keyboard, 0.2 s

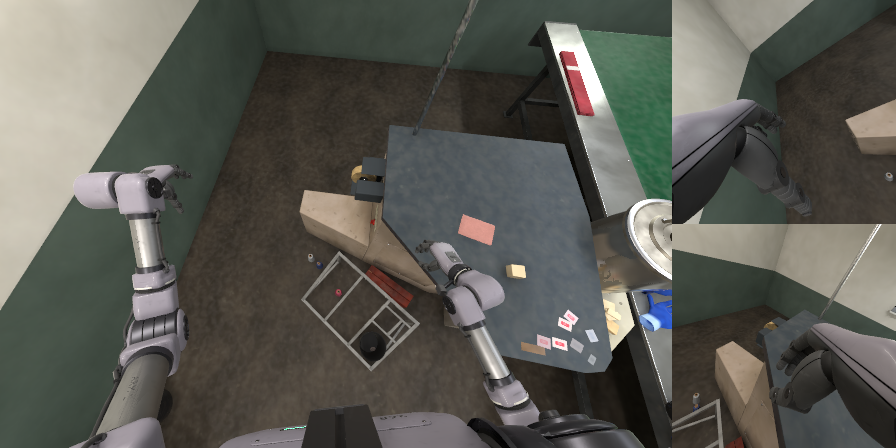R 288 746 170, -27 95 13, -7 -16 98, 26, tips 15 26 124, 22 67 126, 5 67 125, -13 68 122, -32 68 110. L -463 597 336, 0 100 0, 9 0 -100, 96, tips 15 12 123, 26 -105 124, 5 -106 125, -16 -106 122, -40 -102 103. Base. Camera 1834, 0 93 36, 100 0 0

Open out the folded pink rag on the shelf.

R> d45 f6 w24 k4 e5 l7
